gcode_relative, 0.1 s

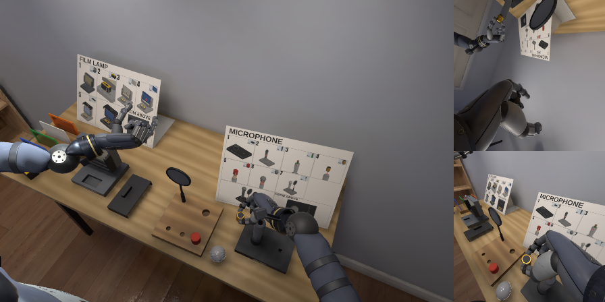R 496 -136 1005, -24 52 -82, 91 42 0, 9, tips 16 30 124, 17 64 125, 7 45 63, -10 43 56, -22 41 51. L 558 200 1221, 95 0 31, -12 92 36, 39, tips 16 -10 124, 15 -84 125, 6 -43 74, -10 -40 66, -22 -40 59. Camera 136 -241 1776, 57 25 -78, 41 -91 1

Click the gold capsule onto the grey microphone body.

T1 G91 G1 X5.6 Y-16.4 Z3.8 A0.0 B0.0 C0.0 S0.0
